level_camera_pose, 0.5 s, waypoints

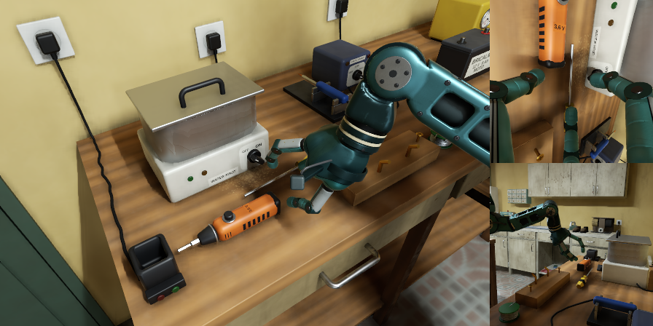R 54 388 417, -50 73 48, -2 -56 83, 63, tips 0 -47 153, 31 18 153, -31 18 153. Camera 474, -5 65 76, 100 7 0
R514597354450573548498444583063t500500500i500500500m500500500

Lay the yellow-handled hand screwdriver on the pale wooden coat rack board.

R515591359432559543471424559041t500513500i496498500m504498500
